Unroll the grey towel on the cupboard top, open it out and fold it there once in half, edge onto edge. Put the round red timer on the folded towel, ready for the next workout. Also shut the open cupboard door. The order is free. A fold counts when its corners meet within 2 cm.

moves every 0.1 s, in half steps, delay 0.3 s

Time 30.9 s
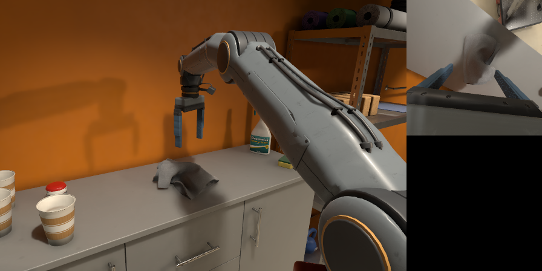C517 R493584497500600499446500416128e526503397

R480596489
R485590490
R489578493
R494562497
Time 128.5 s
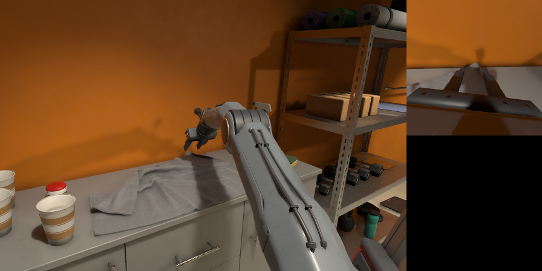C517 R494612559470566569592500540054e531547407

R498514502
R500506500
hold
hold
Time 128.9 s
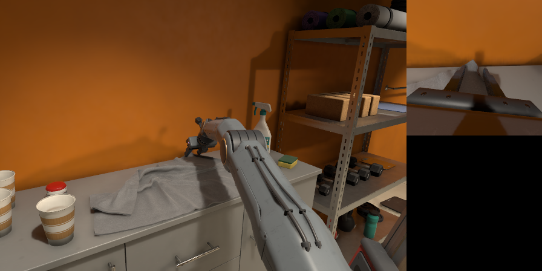C517 R494622564470564570592500539054e531560410

R500500500500500500497
hold
hold
R500500500500500500490
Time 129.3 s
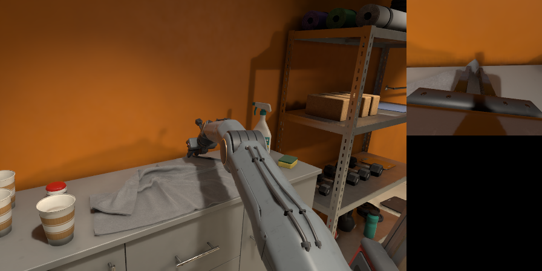C517 R494622564470564571592500539026e531559410

R500500500500500500490
R500500500500500498493
R500500500500500498493
hold
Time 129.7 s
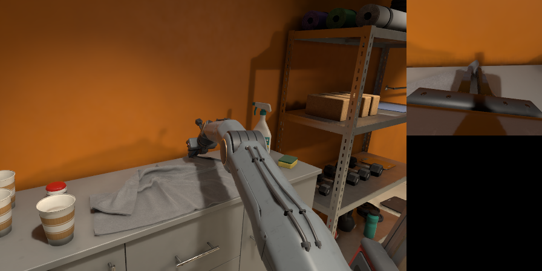C517 R494622564470564571592500539015e531560410

hold
hold
hold
hold
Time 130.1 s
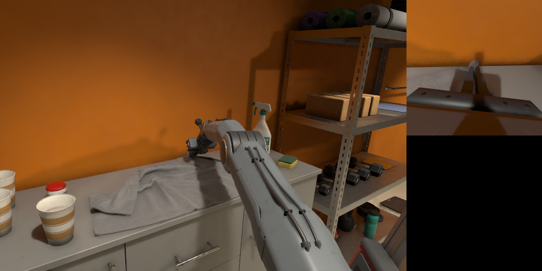C517 R494622564470564571592500539007e531560410

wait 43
R513464492
R528428482500498500500
R537408477
R537420477498496500500
R541420474498496500500
R545422472500496500500
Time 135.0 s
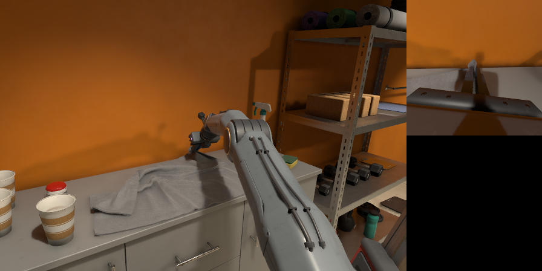C517 R498612562470564571592499540007e533552409

R548426469500494500500
R552430467498492500500
R554434464498492500500
R557438462500492500500
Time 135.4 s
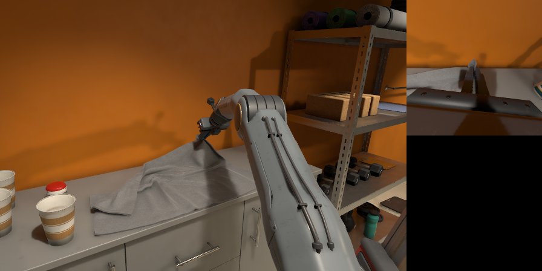C517 R507595556467564570590500543007e538536403

R563450455500490498500
R568464448500488498500
R569480444498488500500
R571490442498488500500
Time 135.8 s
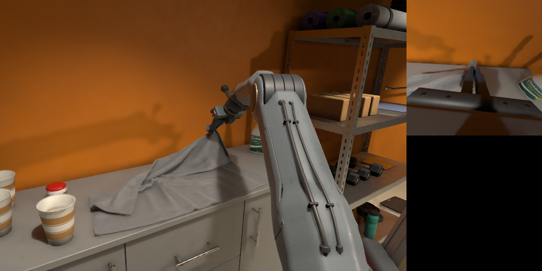C517 R519582548463564568588500548007e545523396

R571496440500488500500
R565498445500488500500
R540498464498492500500
hold
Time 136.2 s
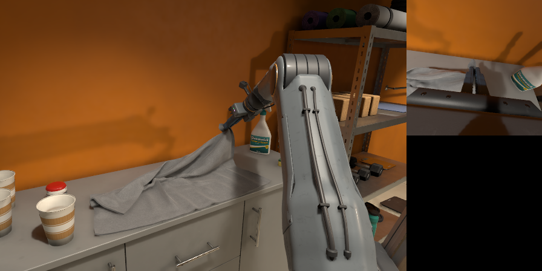C517 R534578536458564564583500555007e553513388

R500502500
hold
hold
hold
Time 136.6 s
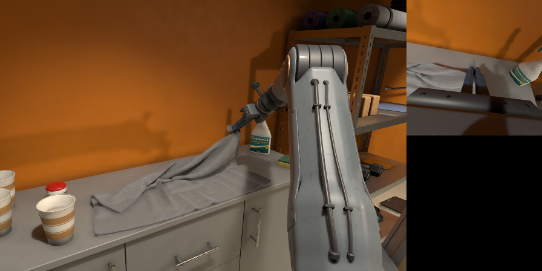C517 R541577530455564562581500559007e558509384

hold
hold
hold
hold
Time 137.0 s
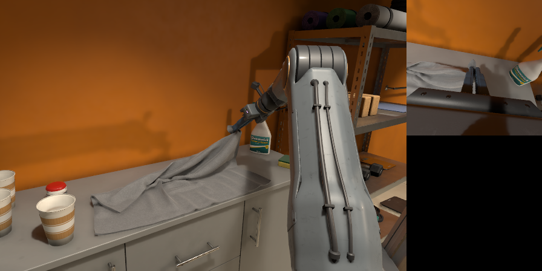C517 R541578530455564562581500559007e558509384

hold
hold
hold
hold
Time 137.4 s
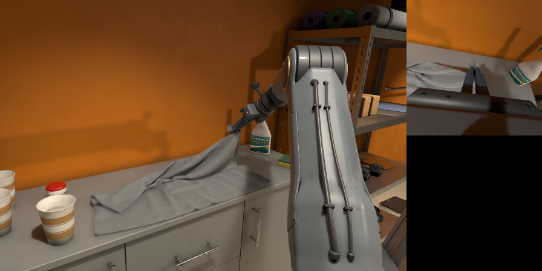C517 R541578530455564562581500559007e558509384

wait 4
R503504495502500502500
R518524481513500508500
R536546465526502517500
R547558457533504522500
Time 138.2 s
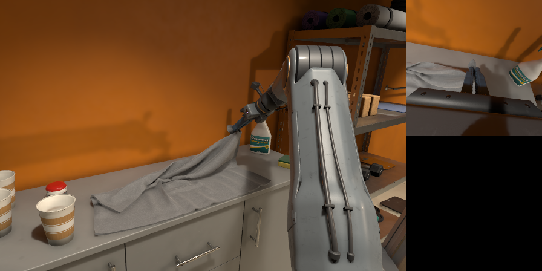C517 R541578530455564562581500559007e558509384

R547560457533504522500
R543560462531504520500
R538556467529504520500
R534558471529504518500
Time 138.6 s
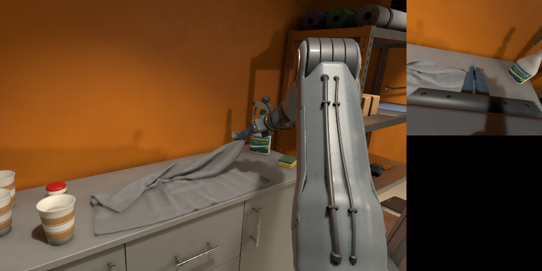C517 R547586524450549571582500558007e563506380

R532560471529504518500
R527558476524504515500
R524558481520504513500
R516556484518502512500
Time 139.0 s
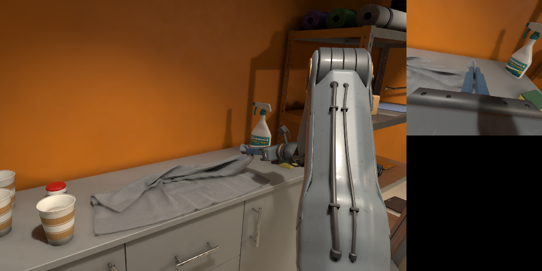C517 R556599516447524581584500555007e570511383

R514554486514502510500
R507532493509502505500
hold
R498500500
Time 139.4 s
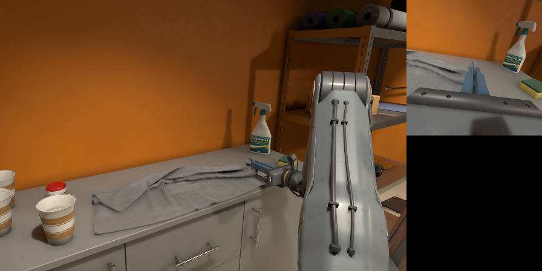C517 R561612512448506585585500552007e576523391

hold
hold
hold
hold
hold
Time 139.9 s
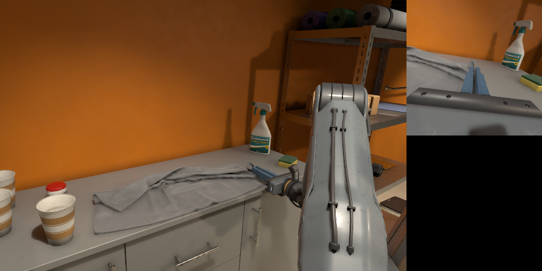C517 R562616511448502586586499552007e578527393

R500500500500500500539
hold
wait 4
R505496491498500500500
R519486465494500497500
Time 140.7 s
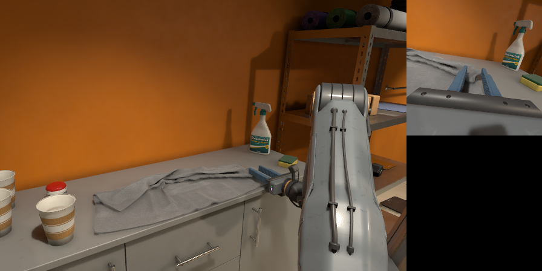C517 R562616511448502586586499552046e578527393

R529472446487498494500
R522454451476498485500
R504444467463498479500
R487436480456500474500
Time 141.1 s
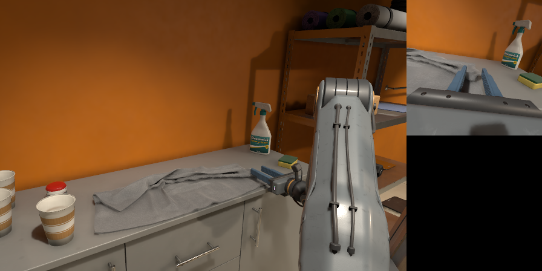C517 R564614506448505585586500552046e579524391

R478440489454502474500
R467442492454504474500
R461450495456508476500
R453460498461512479500
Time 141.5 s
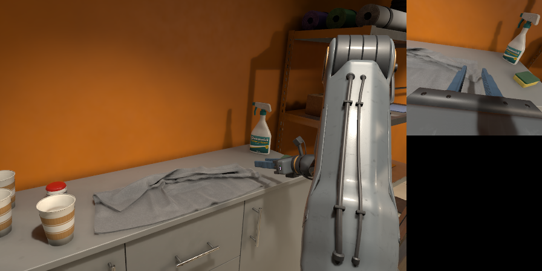C517 R564602499451535580585501552046e574504375

R451470499466512484500
R447474499468514486500
R441478500468516488500
R437480500470518488500
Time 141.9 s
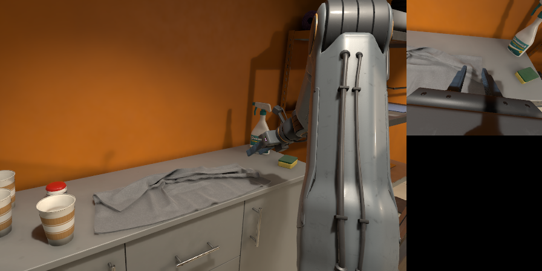C517 R555592499464564567589502546046e561492363

R434484501468520488500
R425484498466522488500
R417484497464528489497
R406488495465534493500
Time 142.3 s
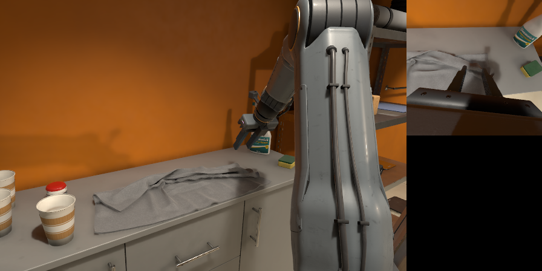C517 R542587499477581555594503535046e552491361

R396496492467538494500
R391504487472542500500
R385508485474546502500
R387512485474546503500
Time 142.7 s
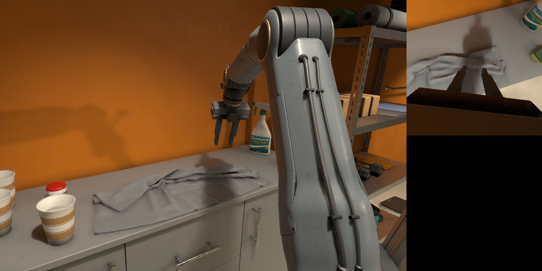C517 R523584498493593535599502514046e542495368

R385514485476546505500
R385512483476546505500
R393512484478540503500
R436510491486524502500
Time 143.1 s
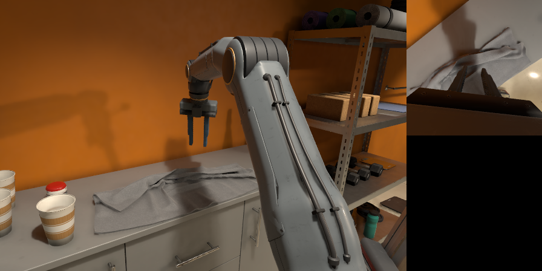C517 R499586495501598517598502480043e528506379

hold
R502498500
R500500500500500502500
hold
